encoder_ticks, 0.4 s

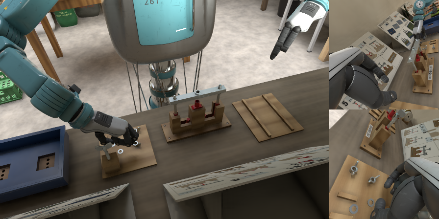R joints 51 54 -62 95 91 -54 -46, 460 -224 40, 0 1 -100, 32 95 1, 14, tips 17 26 106, 17 67 107, 6 43 74. L joints 54 83 -57 122 113 -36 -22, 402 235 207, 1 -37 -93, -66 69 -28, 11, tips 15 -29 124, 15 -65 125, 6 -44 74. Torso joints 359. Base. Camera 856 -161 565, -68 12 -72, 24 97 -6
2626,2664,1346,3127,3085,1436,1527,14,17,26,106,17,67,107,6,43,74,2663,2998,1394,3442,3336,1635,1794,11,15,-29,124,15,-65,125,6,-44,74,359,0,0,2048

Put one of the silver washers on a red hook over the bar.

2627,2652,1345,3094,3105,1414,1467,14,17,26,107,18,68,108,6,44,75,2663,2998,1394,3442,3336,1635,1794,11,16,-29,124,15,-65,125,6,-44,74,359,0,0,2048
